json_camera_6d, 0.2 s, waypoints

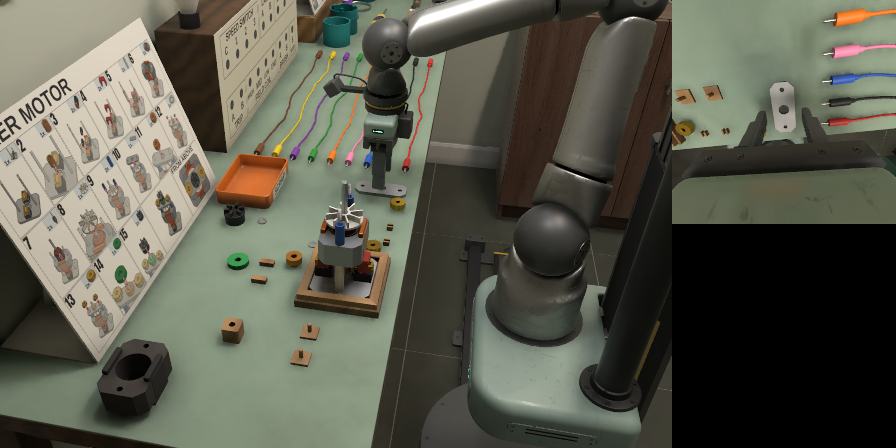R 78 -87 1085, 0 81 58, 24 -56 79, 50. Camera 597, 0 -81 -58
{"arm": {"position": [0.078, -0.087, 1.085], "rotation": [-0.971, -0.138, 0.197, 0.240, -0.565, 0.790], "gripper": 0.050}}

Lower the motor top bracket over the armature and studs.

{"arm": {"position": [0.078, -0.076, 1.093], "rotation": [-0.971, -0.137, 0.195, 0.239, -0.565, 0.790], "gripper": 0.050}}
